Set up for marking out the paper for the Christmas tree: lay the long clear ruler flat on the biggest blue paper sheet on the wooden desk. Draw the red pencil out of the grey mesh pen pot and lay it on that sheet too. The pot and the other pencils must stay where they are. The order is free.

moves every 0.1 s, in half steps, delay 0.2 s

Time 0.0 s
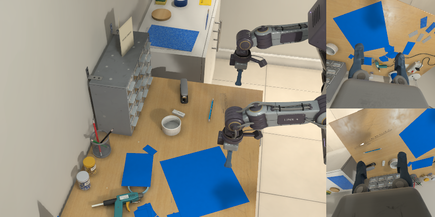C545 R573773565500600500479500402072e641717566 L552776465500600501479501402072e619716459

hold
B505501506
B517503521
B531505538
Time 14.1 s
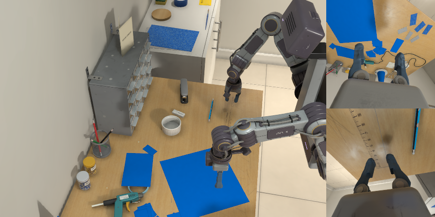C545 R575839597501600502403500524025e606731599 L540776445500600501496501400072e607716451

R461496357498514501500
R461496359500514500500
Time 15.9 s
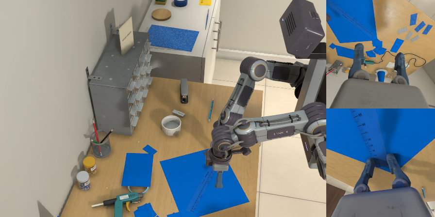C545 R554849521502600502412500547030e583749551 L540776445500600501496501400072e607716451

hold
hold
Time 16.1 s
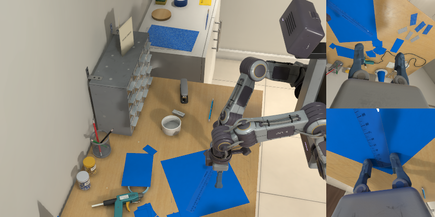C545 R554849521502600502412500547046e582749551 L540776446500600501496501400072e607716451

hold
hold
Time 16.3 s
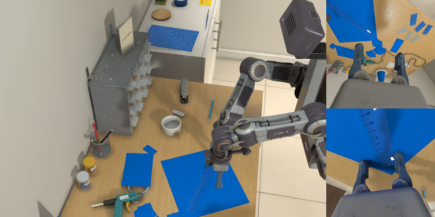C545 R554849521502600502412500547065e582750551 L540776445500600501496501400072e607716451

hold
R501488502
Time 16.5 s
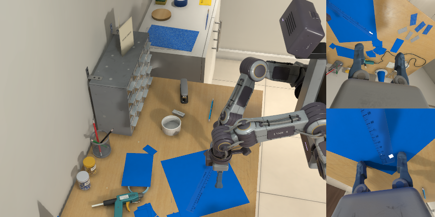C545 R554849521501600502412500547072e582750551 L540776445500600501496501400072e607716451

R499472502
R498448509
R499428519
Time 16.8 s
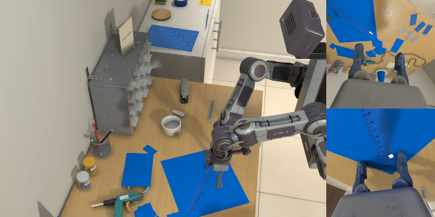C545 R554849521501600502412500547072e583749551 L540776445500600501496501400072e607716451

R501410537
R502398553
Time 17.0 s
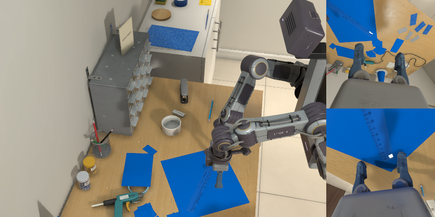C545 R554845522501600502412500547072e584747552 L540776445500600501496501400072e607716451

R503390565
R504386571
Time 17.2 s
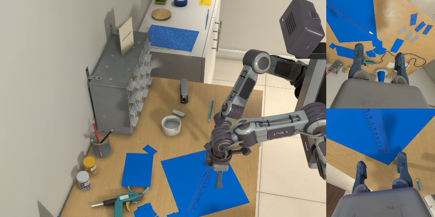C545 R554840523501600502412500547072e586741555 L540776445500600501496501400072e607716451

R505386573
R504394571
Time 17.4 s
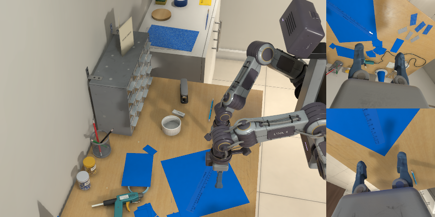C545 R554829530501600502412500547072e590734560 L540776445500600501496501400072e607716451

R503416557
R502440541
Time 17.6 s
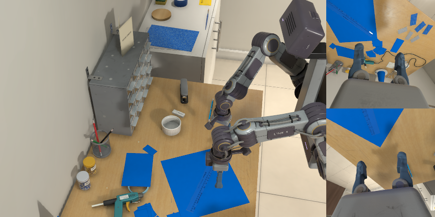C545 R554819536501600502412500547072e595728565 L540776445500600501496501400072e607716451

R502466524
hold
